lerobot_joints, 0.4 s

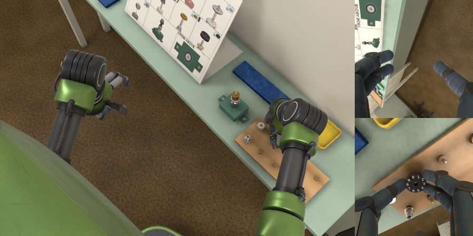R joints -8 6 79 24 -54 140, 534 -122 921, -4 -2 -100, -77 -64 4, 20, tips 0 -18 144, 12 19 146, -12 19 146. L joints 12 -20 124 -8 -108 -17, 393 298 1046, 57 7 -82, -82 10 -56, 60, tips 0 39 146, 12 -38 146, -12 -38 146. Torso joints 845. Base. Camera 71 -118 1867, 36 26 -89, 48 -88 -6
{"right_j1.pos": -8.2, "right_j2.pos": 5.5, "right_j3.pos": 79.0, "right_j4.pos": 23.6, "right_j5.pos": -53.8, "right_j6.pos": 139.6, "right_grip.pos": 16, "right_thumb_x.pos": 0.0, "right_thumb_y.pos": -18.2, "right_thumb_z.pos": 144.3, "right_index_x.pos": 11.5, "right_index_y.pos": 19.3, "right_index_z.pos": 146.1, "right_middle_x.pos": -11.5, "right_middle_y.pos": 18.6, "right_middle_z.pos": 146.0, "left_j1.pos": 12.4, "left_j2.pos": -19.9, "left_j3.pos": 124.2, "left_j4.pos": -8.4, "left_j5.pos": -108.0, "left_j6.pos": -16.8, "left_grip.pos": 47, "left_thumb_x.pos": 0.0, "left_thumb_y.pos": 39.1, "left_thumb_z.pos": 145.5, "left_index_x.pos": 11.5, "left_index_y.pos": -37.9, "left_index_z.pos": 146.2, "left_middle_x.pos": -11.5, "left_middle_y.pos": -37.9, "left_middle_z.pos": 146.2, "t1.pos": 845.0, "forward.pos": 0.0, "left.pos": 0.0, "turn_left.pos": 0.0}

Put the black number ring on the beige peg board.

{"right_j1.pos": -8.2, "right_j2.pos": 5.7, "right_j3.pos": 77.3, "right_j4.pos": 24.1, "right_j5.pos": -52.4, "right_j6.pos": 138.9, "right_grip.pos": 4, "right_thumb_x.pos": 0.0, "right_thumb_y.pos": -1.8, "right_thumb_z.pos": 138.0, "right_index_x.pos": 11.5, "right_index_y.pos": 3.8, "right_index_z.pos": 140.2, "right_middle_x.pos": -11.5, "right_middle_y.pos": 6.1, "right_middle_z.pos": 141.8, "left_j1.pos": 12.4, "left_j2.pos": -19.9, "left_j3.pos": 124.2, "left_j4.pos": -8.4, "left_j5.pos": -108.0, "left_j6.pos": -16.8, "left_grip.pos": 48, "left_thumb_x.pos": 0.0, "left_thumb_y.pos": 39.6, "left_thumb_z.pos": 145.5, "left_index_x.pos": 11.5, "left_index_y.pos": -38.9, "left_index_z.pos": 146.6, "left_middle_x.pos": -11.5, "left_middle_y.pos": -38.9, "left_middle_z.pos": 146.6, "t1.pos": 845.0, "forward.pos": 0.1, "left.pos": 0.1, "turn_left.pos": 0.0}
